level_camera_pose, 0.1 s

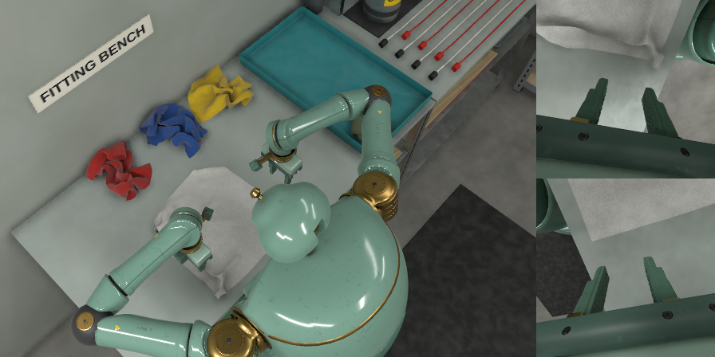R 44 1394 802, -1 100 1, -73 -1 69, 46. L -186 1397 546, -1 100 0, 73 0 -69, 45. Base. Camera 2330, 1 87 49, 100 -1 0
R511849450499600501427499569046 L454849386499600500573500431045 B500500500

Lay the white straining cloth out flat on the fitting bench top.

R513858446499600501427499569046 L458859384500600500573500431045
